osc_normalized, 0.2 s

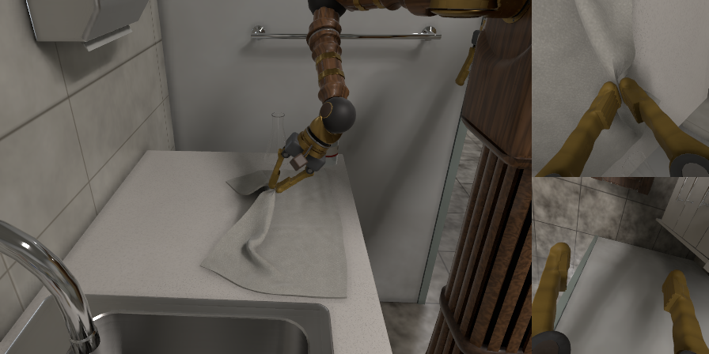R 363 26 257, -1 0 -100, 0 100 0, 100. L 85 547 92, 9 57 -82, 0 82 57, 1. Camera -712 521 538, 88 6 -47, 6 -100 -1

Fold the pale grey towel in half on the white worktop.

[0.000, 0.000, 0.000, 0.000, 0.000, 0.000, -1.00, -0.004, -0.127, -0.024, 0.087, 0.000, -0.014, 1.00]
